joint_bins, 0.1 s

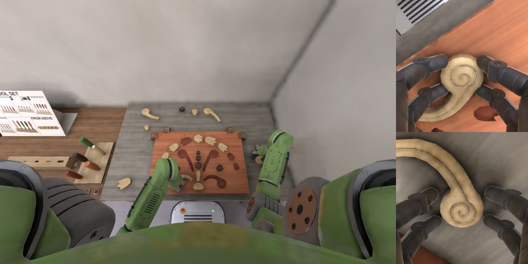R joints 28 -21 42 70 144 111 -108, 383 -357 16, 0 0 -100, -71 -70 0, 50, tips 18 -33 147, 18 33 146, -18 33 146, -18 -33 146. L joints -26 -35 16 118 136 123 40, 250 120 49, 0 3 -100, 56 83 2, 29, tips 19 23 146, 18 -23 145, -18 -23 146, -18 23 146. Torso joints 833. Base. Head 0 60. Camera 97 -1 843, 50 0 -87, 0 -100 0

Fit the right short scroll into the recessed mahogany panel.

128 128 128 128 128 128 128 103 128 128 128 128 128 128 128 128 128 128 128 128 128 128 128 128 128 128 128 29 128 128 128 128 128 128 128 128 128 128 128 128 128 128 128 128 128 128
